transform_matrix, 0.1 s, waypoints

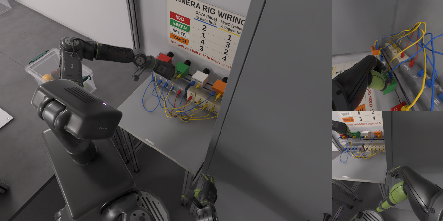R 310 -146 136, -14 61 -78, 98 22 0, 96, tips 15 -12 123, 21 106 124, 4 106 125, -13 107 122, -28 104 102. L 549 378 180, 68 25 -69, -29 96 6, 3, tips 15 -35 124, 15 -61 126, 7 -45 63, -10 -43 56, -22 -42 51. Base. Camera 61 -356 1085, 30 50 -81, 85 -53 -1
right matrix: -0.167 0.976 -0.138 0.310 0.760 0.217 0.612 -0.146 0.628 -0.002 -0.778 0.136; gripper: 0.096; thumb: 0.015 -0.012 0.123; index: 0.021 0.106 0.124; middle: 0.004 0.106 0.125; ring: -0.013 0.107 0.122; little: -0.028 0.104 0.102
left matrix: -0.677 -0.290 0.676 0.549 -0.162 0.955 0.247 0.378 -0.718 0.057 -0.694 0.180; gripper: 0.003; thumb: 0.015 -0.035 0.124; index: 0.015 -0.061 0.126; middle: 0.007 -0.045 0.063; ring: -0.010 -0.043 0.056; little: -0.022 -0.042 0.051
base: 0.000 0.000 0.000

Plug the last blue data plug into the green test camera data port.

right matrix: -0.168 0.977 -0.132 0.311 0.768 0.213 0.604 -0.145 0.618 0.000 -0.786 0.136
left matrix: -0.671 -0.298 0.678 0.551 -0.166 0.953 0.255 0.381 -0.722 0.058 -0.689 0.181; gripper: 0.000; thumb: 0.015 -0.058 0.115; index: 0.020 -0.034 0.114; little: -0.021 -0.041 0.051
base: 0.000 0.001 0.000
